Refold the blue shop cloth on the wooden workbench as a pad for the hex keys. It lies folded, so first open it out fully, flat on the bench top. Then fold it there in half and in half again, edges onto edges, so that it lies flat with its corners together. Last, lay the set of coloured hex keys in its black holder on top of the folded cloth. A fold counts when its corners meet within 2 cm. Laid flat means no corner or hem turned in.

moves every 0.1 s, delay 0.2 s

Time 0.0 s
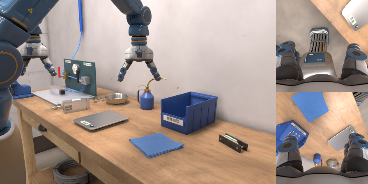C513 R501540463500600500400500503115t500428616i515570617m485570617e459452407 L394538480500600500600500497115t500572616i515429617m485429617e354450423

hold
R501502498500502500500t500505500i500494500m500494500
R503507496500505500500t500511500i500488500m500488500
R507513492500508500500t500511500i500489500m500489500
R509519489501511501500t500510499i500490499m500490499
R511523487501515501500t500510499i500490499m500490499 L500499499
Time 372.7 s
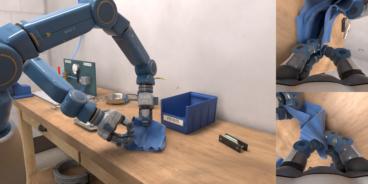C513 R507587458499593462503538593000t500493611i517509614m483509614e469489433 L492588434581557512557418504000t500509612i516492615m485492614e386513439

R501514511498500500500 L500503511499500500500
R500512510498500500500 L500502508
R500506505
R500501501
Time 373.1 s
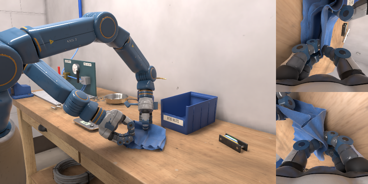C513 R508593464498591458503542591000t500493611i517509614m483509614e469500438 L492590439581557511557418508000t500509612i516492615m485492614e385515440

hold
hold
L500500500
hold
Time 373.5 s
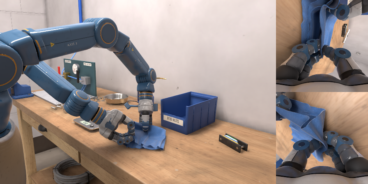C513 R508594464498591458503542591000t500493611i517509614m483509614e469500438 L492590439581557511557418508000t500509612i516492615m485492614e385515440

R500500500
R500500501
hold
hold
hold
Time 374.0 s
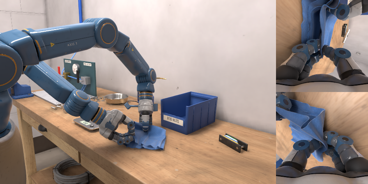C513 R508594465498591458503542591000t500493611i517509614m483509614e469501438 L492590440581557511557418508000t500509612i516492615m485492614e385515440

L501494501500498500500
L502489502500497500500
L503487502501497500500
L503486502501496500500
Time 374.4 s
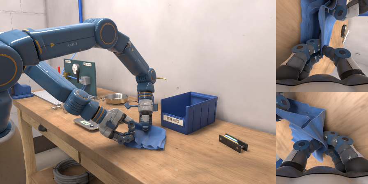C513 R508594465498591458503542591000t500493611i517509614m483509614e469501438 L493588440581557513557418510000t500509612i516492615m485492614e385513440

L503487503500497500500
L503490502500498500500
L501494501
hold
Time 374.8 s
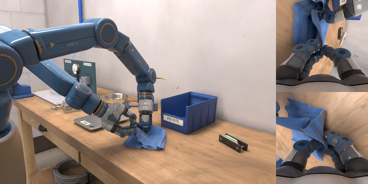C513 R508594465498591458503542591000t500493611i517509614m483509614e469501438 L494583441580557517556418512000t500509612i516492615m485492614e387508438

hold
L500500499
hold
hold
L500499499
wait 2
L500504498503503503500
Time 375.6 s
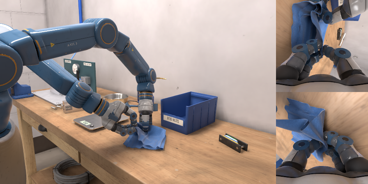C513 R508594465498591458503542591000t500493611i517509614m483509614e469501438 L494582441580557517556418512000t500509612i516492615m485492614e387508437

L501509497507506506500
L501511496508508508500
L501511496509508509500
L501511497509509508500
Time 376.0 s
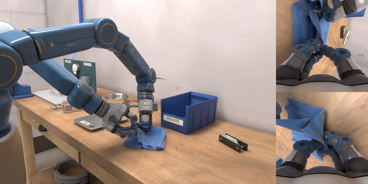C513 R508594465498591458503542591000t500493611i517509614m483509614e469501438 L495586440577562516563422501000t500509612i516492615m485492614e391506432

L501511496509509508500
L501511497508507508500
L502508497506506506500
R500499499 L501504498504503503500
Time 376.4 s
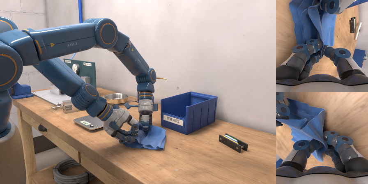C513 R508594465498591458503542591000t500493611i517509614m483509614e469501438 L496591439571569515571432482000t500509612i516492615m485492614e398503421

hold
hold
hold
hold
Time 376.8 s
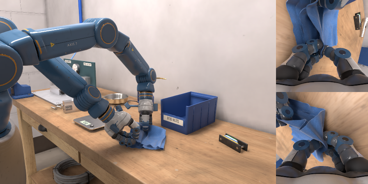C513 R508594465498591458503542591000t500493611i517509614m483509614e469501438 L496592438569570516572434478000t500509612i516492615m485492614e400504418

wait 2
L500501500
L500502500
L499503500
L500502500
L500502499
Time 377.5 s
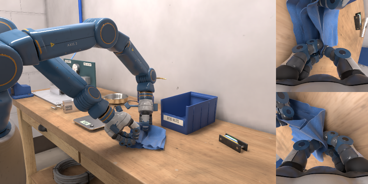C513 R508594465498591458503542591000t500493611i517509614m483509614e469501438 L496592439569570516572434478000t500509612i516492615m485492614e400504418

L500501499
L500502500
L500502500
L500502500
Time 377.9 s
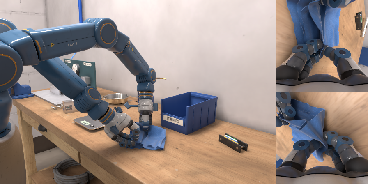C513 R508594465498591458503542591000t500493611i517509614m483509614e469501438 L496593438569570516572434478000t500509612i516492615m485492614e400505418

L500502500
hold
L500502499
hold
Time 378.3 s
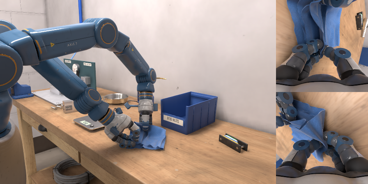C513 R508594465498591458503542591000t500493611i517509614m483509614e469501438 L496594439569570516572434478000t500509612i516492615m485492614e400506419

L499502500
hold
hold
L500501499
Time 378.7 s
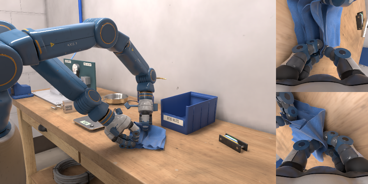C513 R508594465498591458503542591000t500493611i517509614m483509614e469501438 L496595439569570516572434478000t500509612i516492615m485493614e400506419

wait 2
L498501500
L496501501
L496501502
L496501502
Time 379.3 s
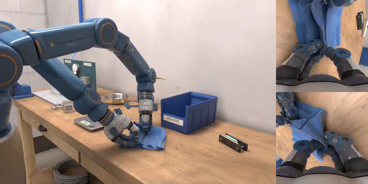C513 R508594465498591458503542591000t500493611i517509614m483509614e469501438 L495595439569570516572434478000t500509612i516492615m485493614e399506420

L496501501
L496501501
L495501502
L496501502
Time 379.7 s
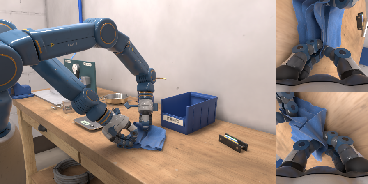C513 R508594465498591458503542591000t500493611i517509614m483509614e469501438 L493595439569570516572434478000t500509613i516492615m485493614e398505422

hold
L499501500
Lt500498499
hold
L500499500
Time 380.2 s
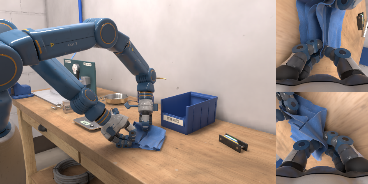C513 R508594465498591458503542591000t500493611i517509614m483509614e469501438 L492595440569570516572434478000t500509613i516492615m485493614e397505423

L499496500499500500500
L498493500497498499500
L497494500494493497500
L496498500492490495500
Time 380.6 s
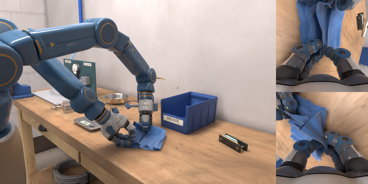C513 R508594465498591458503542591000t500493611i517509614m483509614e469501438 L492593440570570515572433480000t500508613i516492615m484492614e397504424

L496499501491489494500
L495499500490489494500
L495499500491490494500
L496499500492491495500
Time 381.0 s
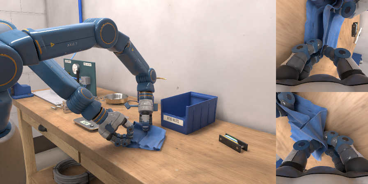C513 R508594465498591458503542591000t500493611i517509614m483509614e469501438 L490593440572567517568426502000t500508613i516492615m484492614e391507432

hold
L500500499499499499500
L500500499
hold
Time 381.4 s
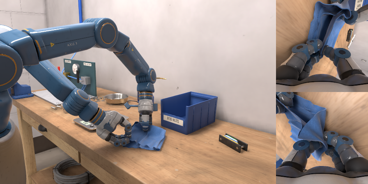C513 R508594465498591458503542591000t500493611i517509614m483509614e469501438 L489592440574565518564424512000t500508613i516492615m484492614e388509436

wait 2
R500499500
R500498501t500504498i499496498m502496498
R500497501t500494502i499505501m502505501
R500497501t500485504i499512503m502512503
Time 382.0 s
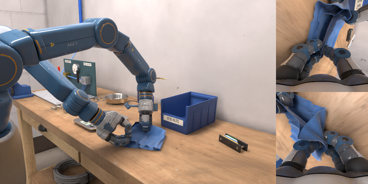C513 R508594465498591458503542591000t500493611i517509614m483509614e468501438 L489592440574565518563424512000t500508613i516492615m484492614e388510436

Rt500483504i499514503m502514503
Rt500487503i499511503
Rt500493502
Rm500503501
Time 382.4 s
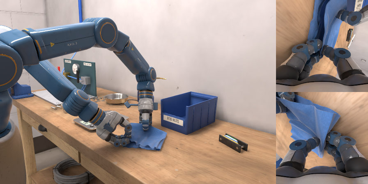C513 R508593465498591458503542591017t500480615i516519616m485519616e468500438 L489593440574565518564424512000t500508613i516492615m484492614e388510436

Rt500499500
hold
R499499504501500500500
R496499510504500499500
R495499513506500499500
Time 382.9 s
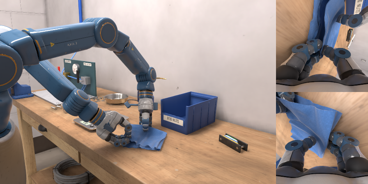C513 R508593466498591458503542591025t500475616i515523617m485523617e468500438 L489592440574565518564424512000t500508613i516492615m484492614e388510436

R495499513506500500500
R494499514505500500500
R494499515505500500500
R494499515505500500500
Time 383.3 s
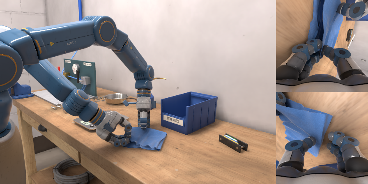C513 R505593472499594466503534594025t500475616i515523617m485523618e467499439 L489592440574565518564424512000t500508613i516492615m484492614e388510436

R494499514505500500500
R495496512504500500500
R497492510503500500500
R498485507
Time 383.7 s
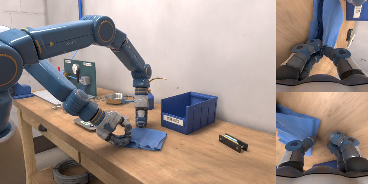C513 R503592478499596473503527596025t500475616i515523617m485523618e466498439 L489592440574565518564424512000t500508613i516492615m484492614e388510436

R498480505
R499480503
R499483502
R499489502
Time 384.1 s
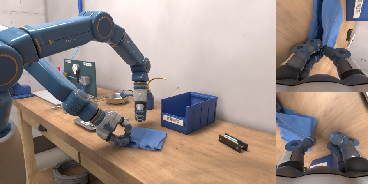C513 R502584481499597474503526597025t500475616i515523617m485523618e465494439 L489592440574565518563424512000t500508613i516492615m484492614e388510436

hold
hold
L498500501
L497500502
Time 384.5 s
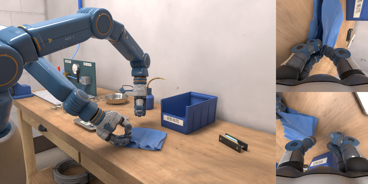C513 R502582482499597474503526596025t500475616i515523617m485523618e465493439 L489592440574565518564424512000t500508613i516492615m484492614e388510436

L498499502t500502500i499499500m500498501
Lt500507502i499493501m500493502
Lt500511503i499490502m501490503
Lm501491502
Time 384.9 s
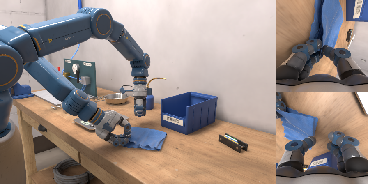C513 R502582482499597474503526596025t500475616i515523617m485523618e465493439 L488592441574565518563424512000t500510613i515491615m484491615e387509437

Li500494502
Lt500503501
hold
hold
